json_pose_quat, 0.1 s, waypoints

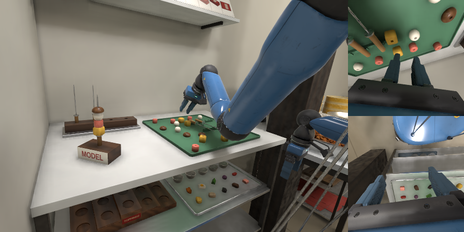R 192 -224 756, 7 0 -100, 0 100 0, 94. L 646 -36 932, 55 5 -84, 42 85 33, 28. Camera -2 560 1129, 75 -61 -26, -62 -78 6
{"right": {"position": [0.192, -0.224, 0.756], "rotation": [0.036, -0.001, 0.999, 0.000], "gripper": 0.094}, "left": {"position": [0.646, -0.036, 0.932], "rotation": [0.268, 0.259, 0.922, 0.103], "gripper": 0.028}}

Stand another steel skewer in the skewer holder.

{"right": {"position": [0.192, -0.225, 0.757], "rotation": [0.039, -0.001, 0.999, 0.000]}, "left": {"position": [0.633, -0.077, 0.931], "rotation": [0.251, 0.167, 0.952, 0.052]}}
